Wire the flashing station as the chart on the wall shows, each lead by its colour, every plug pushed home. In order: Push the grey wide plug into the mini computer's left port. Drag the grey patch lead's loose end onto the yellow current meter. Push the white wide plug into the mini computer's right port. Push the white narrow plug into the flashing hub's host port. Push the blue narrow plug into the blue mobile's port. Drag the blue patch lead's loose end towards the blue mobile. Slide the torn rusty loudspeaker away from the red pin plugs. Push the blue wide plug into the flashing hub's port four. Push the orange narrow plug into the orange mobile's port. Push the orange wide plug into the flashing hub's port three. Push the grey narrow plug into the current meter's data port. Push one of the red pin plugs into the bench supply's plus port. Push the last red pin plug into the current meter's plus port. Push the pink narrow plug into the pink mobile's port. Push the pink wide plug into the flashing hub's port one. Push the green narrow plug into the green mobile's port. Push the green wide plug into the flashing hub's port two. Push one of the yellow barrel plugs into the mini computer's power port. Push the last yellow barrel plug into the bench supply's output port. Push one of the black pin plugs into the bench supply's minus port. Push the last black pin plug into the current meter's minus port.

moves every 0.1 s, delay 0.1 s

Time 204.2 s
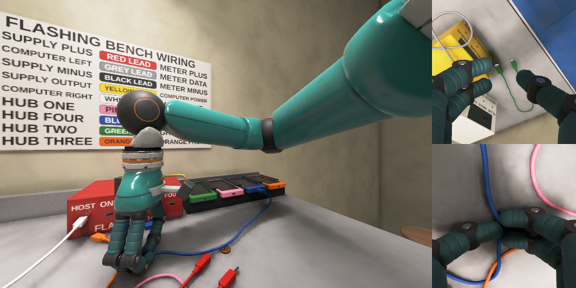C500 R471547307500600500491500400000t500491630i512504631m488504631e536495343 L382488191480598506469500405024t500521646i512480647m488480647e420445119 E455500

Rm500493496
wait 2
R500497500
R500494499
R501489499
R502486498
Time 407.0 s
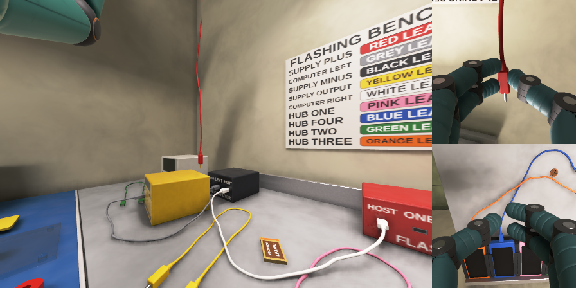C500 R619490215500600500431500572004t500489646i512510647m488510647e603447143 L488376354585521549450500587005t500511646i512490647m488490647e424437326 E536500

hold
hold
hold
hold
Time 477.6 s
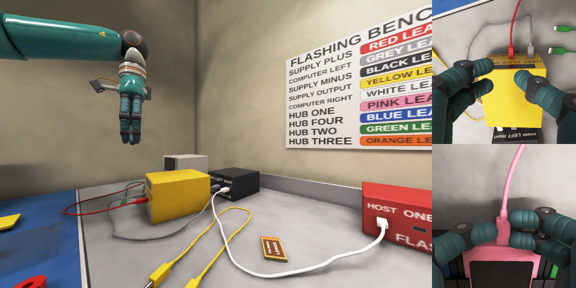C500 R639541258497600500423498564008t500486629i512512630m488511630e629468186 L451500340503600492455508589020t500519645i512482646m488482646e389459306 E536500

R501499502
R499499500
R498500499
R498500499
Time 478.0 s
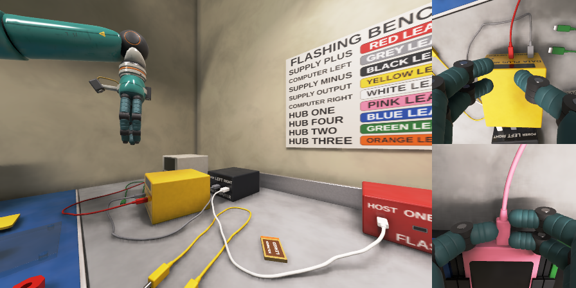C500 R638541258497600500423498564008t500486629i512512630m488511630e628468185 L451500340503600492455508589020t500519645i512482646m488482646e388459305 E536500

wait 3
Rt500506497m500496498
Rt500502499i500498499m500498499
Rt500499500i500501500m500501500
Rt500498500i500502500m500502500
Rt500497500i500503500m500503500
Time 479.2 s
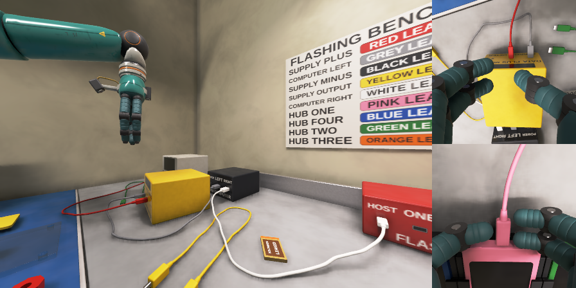C500 R638541257497600500423497564019t500481629i512517630m488516630e628468185 L451500340503600492455508589020t500519645i512482646m488482646e388459305 E536500

hold
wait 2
R501499500
hold
hold
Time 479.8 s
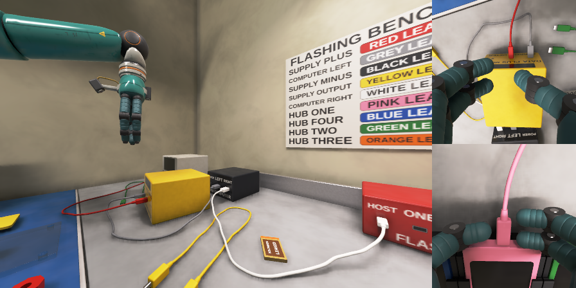C500 R638541257497600500423497564021t500480629i512519630m488519630e628468185 L451500340503600492455508589020t500519645i512482646m488482646e388459305 E536500

hold
R500497500
R499493499
R498486499
R497481499500499500500
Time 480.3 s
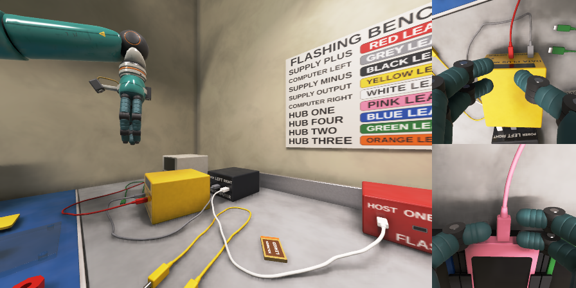C500 R638538257497600500423497564022t500480629i512519630m488519630e628467184 L451500340503600492455508589020t500519645i512482646m488482646e388459305 E536500

R491478499500496500500
R484476498500492500500
R475474498500487499500
R468472499500484499500
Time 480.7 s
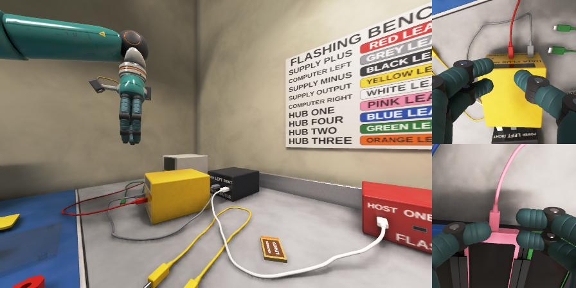C500 R632528256497600500418498557022t500480629i512519630m488519630e627464182 L451500340503600492455508589020t500519645i512482646m488482646e388459305 E536500

R466471499500482499500e497487500
R467472500499482499500
R467477500499482500500
R467483501500482500500
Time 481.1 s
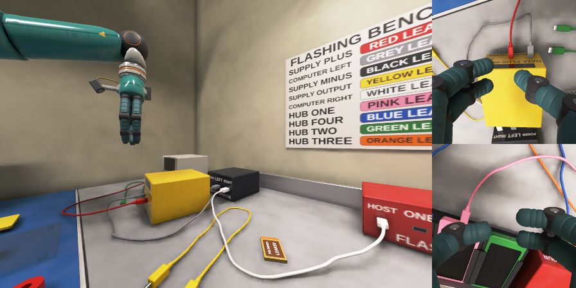C500 R618516256500600500406500533022t500480629i512519630m488519630e626459182 L451500340503600492455508589020t500519645i512482646m488482646e388459305 E536500

R466491503500482500500
R466498505500482500500
R467500506500482500500
R468501505500482501500
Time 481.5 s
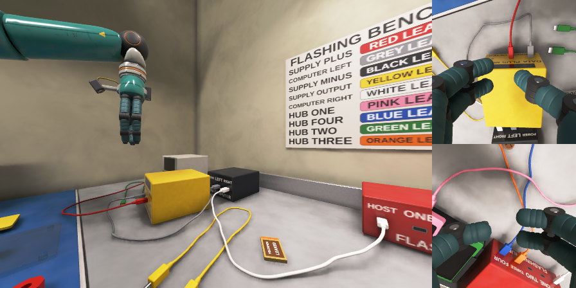C500 R603513258500600500400500506022t500480629i512519630m488519630e626458186 L451500340503600492455508589020t500519645i512482646m488482646e388459305 E536500

R467501504500482501500
R466500503500482500500
R465499503500482500500e499497522
R465500504500482501500e498497523
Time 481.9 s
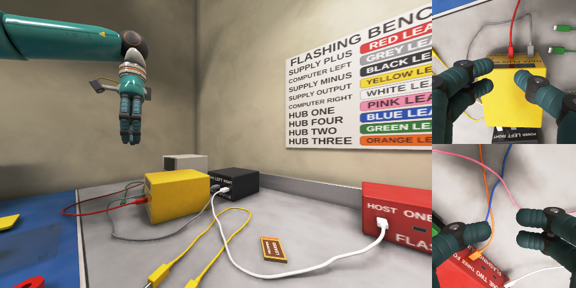C500 R588513259500600500402500478022t500480629i512519630m488519630e627459194 L451500340503600492455508589020t500519645i512482646m488482646e388459305 E536500

R465502504500482501500
R465504504499482500500
R465501505500482500500
R465503505500482501500
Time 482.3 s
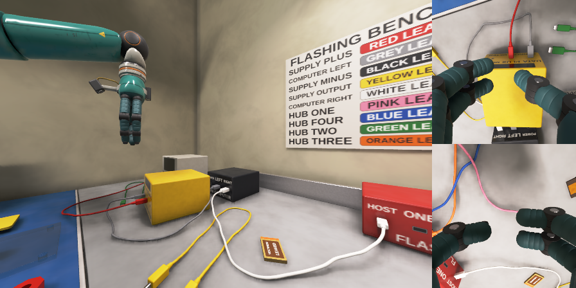C500 R572514261500600500412500452021t500480629i512519630m488519630e625458206 L451500340503600492455508589020t500519645i512482646m488482646e388459305 E536500

R466502505500482501500
R466501504500482500500
R465501504500482500500e486497534
R465501504500483500500
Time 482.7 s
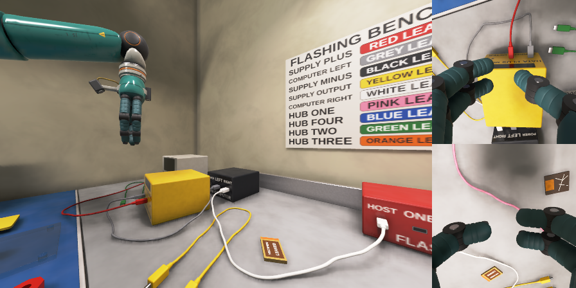C500 R553513261500600500428500430021t500480629i512519630m488519630e617457219 L448498339503600492456508589020t500519645i512482646m488482646e385457305 E536500

R466501504500482501500
R467502504500482501500
R467502504500482501500
R467501505500482500500
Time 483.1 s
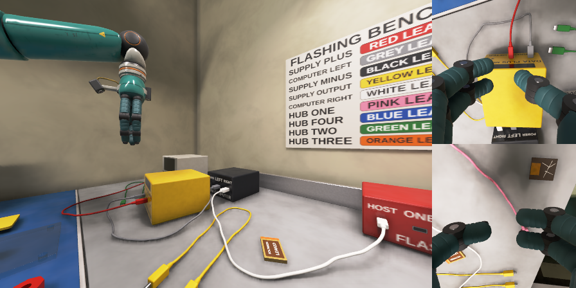C500 R542515264500600499450500413021t500480629i512519630m488519630e613459236 L451500340503600492455508589020t500519645i512482646m488482646e388459305 E536500

R466501505501482500500
R465502505501482500500
R464503504500483501500e470499527
R466503504500483501500
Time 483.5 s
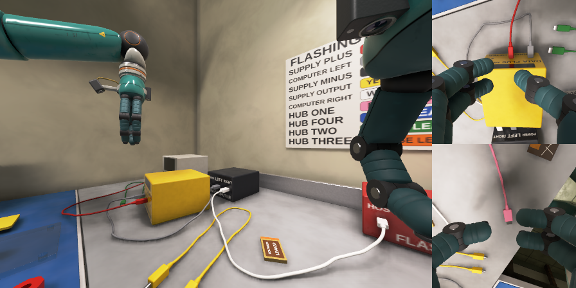C500 R525516267500600500479500402021t500480629i512519630m488519630e598459253 L451500340503600492455508589020t500519645i512482646m488482646e388459305 E536500

R474501503500487500500
R483500501500491500500
R492500500
hold
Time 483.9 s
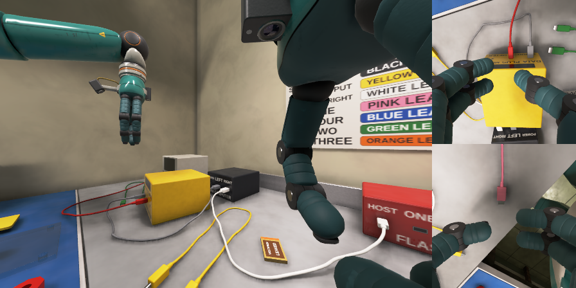C500 R517517267500600500493500400021t500480629i512519630m488519630e591459258 L451500340503600492455508589020t500519645i512482646m488482646e388459305 E536500

hold
Rm500501501
Rt500494506i500507506m500507506
Rt500479515i500523515m500523515
Rt500461517i500543517m500542516
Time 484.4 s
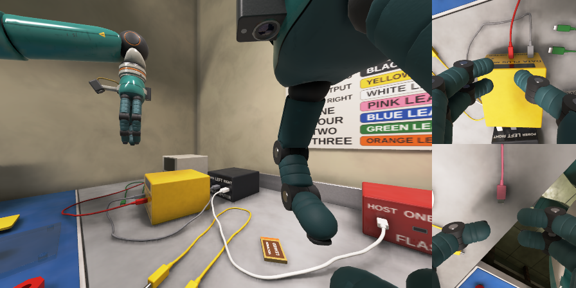C500 R517517267500600500493500400035t500473636i512526637m488526637e591459258 L451500340503600492455508589020t500519645i512482646m488482646e388459305 E536500

Rt500456511i500547510m500547510
Rt500468503
Rt500480498i500517498m500517498
hold
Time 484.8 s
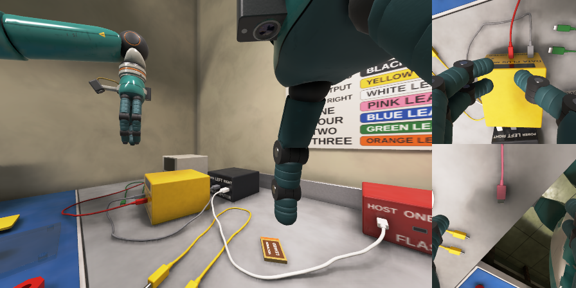C500 R517517267500600500493500400122t500432647i512570648m488570648e591459258 L451500340503600492455508589020t500519645i512482646m488482646e388459305 E536500

Rm500504498
Rt500503500i500497500m500499499
R500501500t500512500i500489500m500490499
R500503501m500490499
R501507501t500510499i500490499m500490499
